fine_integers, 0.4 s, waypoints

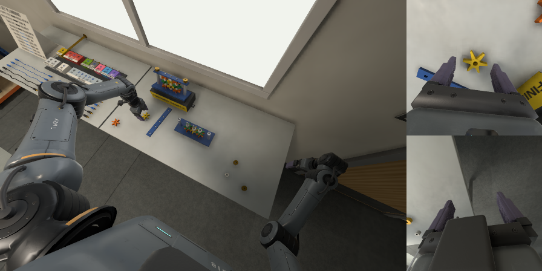R 526 -384 101, 0 0 -100, 0 -100 0, 94. L 440 605 39, -1 0 -100, 95 32 0, 76. Base. Head 28 69. Camera 210 26 850, 32 17 -93, 46 -89 0
52550,-38382,10133,31413,1,1,9400,44022,60518,3876,-18293,-25472,32,7575,0,0,0,4817,11998

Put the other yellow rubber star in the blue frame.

52537,-38400,10125,31415,0,2,9400,44276,60595,1779,-18699,-25321,-34,6275,0,0,-1,4814,11999
